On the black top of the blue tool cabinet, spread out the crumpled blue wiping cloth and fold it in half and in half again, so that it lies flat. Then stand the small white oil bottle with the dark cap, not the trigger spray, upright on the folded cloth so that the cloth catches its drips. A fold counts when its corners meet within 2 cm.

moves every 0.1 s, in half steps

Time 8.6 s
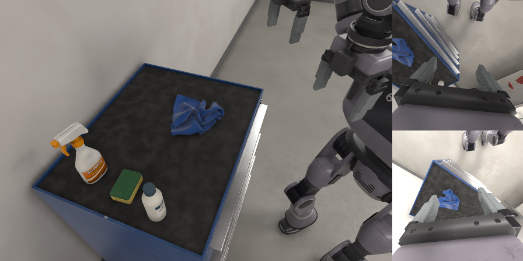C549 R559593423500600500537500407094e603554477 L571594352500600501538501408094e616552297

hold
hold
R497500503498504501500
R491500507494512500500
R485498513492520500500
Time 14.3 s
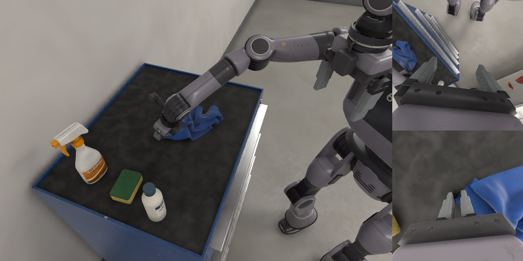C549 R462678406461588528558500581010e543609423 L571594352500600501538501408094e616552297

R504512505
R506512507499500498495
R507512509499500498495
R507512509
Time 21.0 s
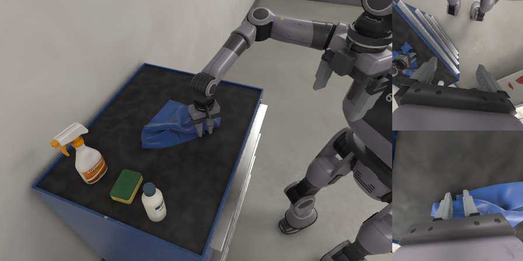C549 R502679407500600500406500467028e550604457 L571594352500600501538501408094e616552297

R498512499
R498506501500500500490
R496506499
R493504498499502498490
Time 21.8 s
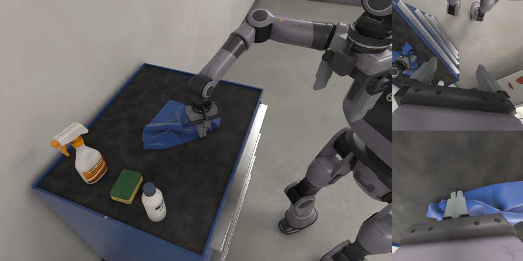C549 R500679406499600500406499467002e549604455 L571594352500600501538501408094e616552297

hold
hold
hold
R504478491
R507454479
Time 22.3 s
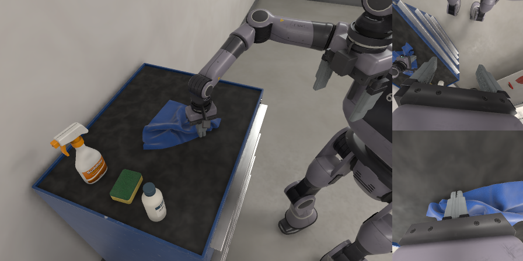C549 R500678405500600500406500467002e549604455 L571594352500600501538501408094e616552297

R511440464500504500500
R515444452500510500500
R521464436500534500500
R526486422501560498500
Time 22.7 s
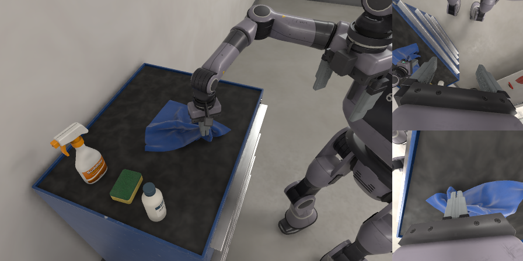C549 R503667395499600500402499478002e548599451 L571594352500600501538501408094e616552297

R528498409499570498500e481488435
R529500404500570500500
R526500422500558500500
R519500443500542500500
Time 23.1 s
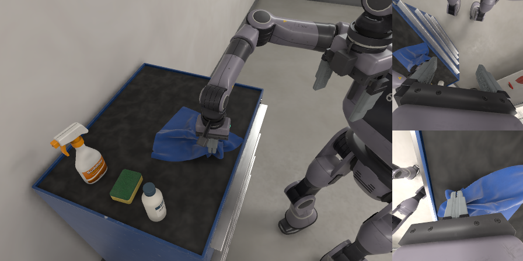C549 R509667377500600500403500525002e545597437 L571594352500600501538501408094e616552297

R509500473498522501500
R504500491498508501500
hold
hold
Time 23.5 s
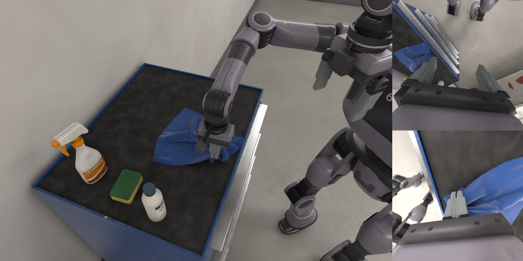C549 R510667373500600500406500535002e544597435 L571594352500600501538501408094e616552297

hold
hold
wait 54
R485508506495500491500
R470516513491500482500
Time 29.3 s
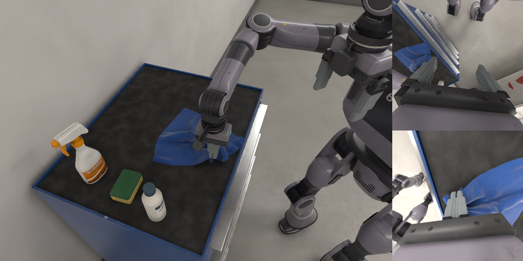C549 R508668374504600497406505535002e544598435 L571594352500600501538501408094e616552297

R465524516490502478500
R465526514491500482500
R466528514492500488500
R469528515493500490500
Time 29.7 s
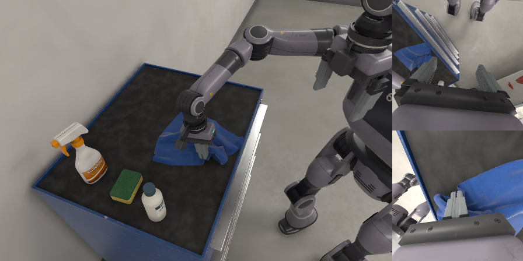C549 R501673377516598491408519534002e543605431 L571594352500600501538501408094e616552297

R471528515495500491500
R473526514496500493514
R485516506
R495506504499500498500
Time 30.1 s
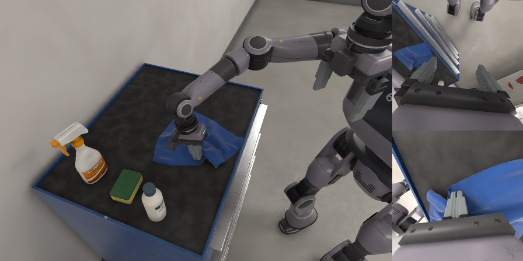C549 R496678379521597488409524534009e543610426 L571594352500600501538501408094e616552297

hold
hold
hold
R498474501
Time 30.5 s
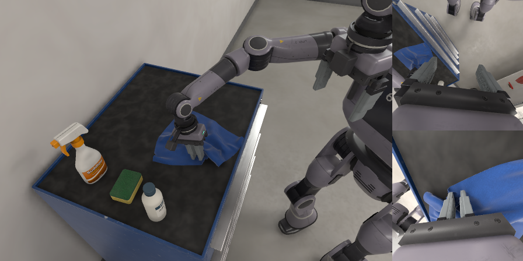C549 R496677379521597488409524534016e543611426 L571594352500600501538501408094e616552297

R499446504501502502512
R496434522503508503500
R490444546505518505500
R479460581509532510500
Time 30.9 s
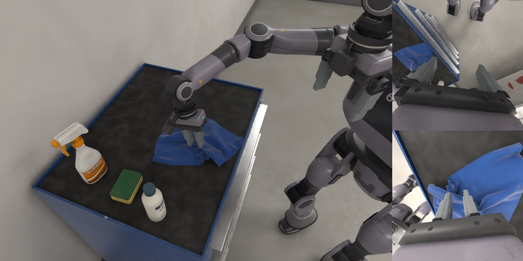C549 R495665386517598489412520543028e544604432 L571594352500600501538501408094e616552297

R474478607514544513500
R476488619515548515500
R474488622515550515500
R473492626514552513500e525480568
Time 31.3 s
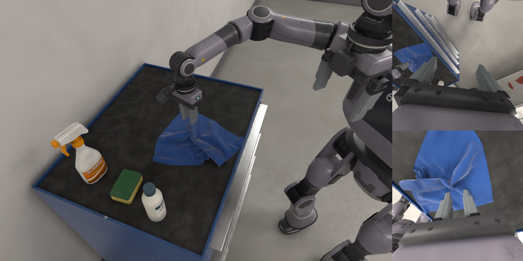C549 R489662412504600496432506573028e548599450 L571594352500600501538501408094e616552297

R475500624513552509500e524488554
R477512617507548504500
R478518612502542501500
R484520590500532500500
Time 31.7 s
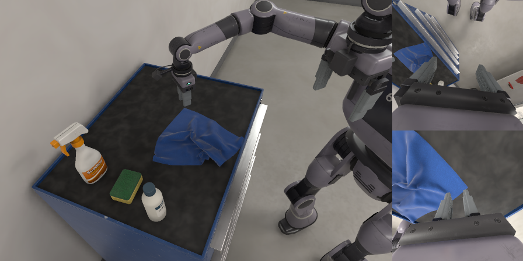C549 R485664436500600499459501591028e552599460 L571594352500600501538501408094e616552297

R488514562500522500500
R494506531502512501500
R498502509
R500500500500500500500
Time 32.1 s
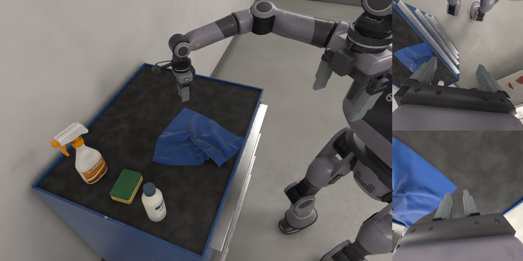C549 R484666442500600500467500594028e553601462 L571594352500600501538501408094e616552297

hold
R500500500500500500500
hold
R499504498
R501526496500496500500
